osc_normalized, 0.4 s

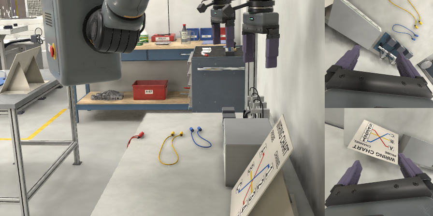R 389 -367 453, 0 0 -100, 0 100 0, 94. L 536 90 444, 4 0 -100, 4 100 0, 94. Base. Camera -266 -1352 643, 35 90 -26, 93 -37 -3

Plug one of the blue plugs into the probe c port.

[0.000, 0.000, 0.000, 0.000, 0.000, 0.000, -1.00, -0.064, 0.251, -0.404, -0.021, -0.119, -0.097, -1.00, 0.000, 0.000, 0.000]
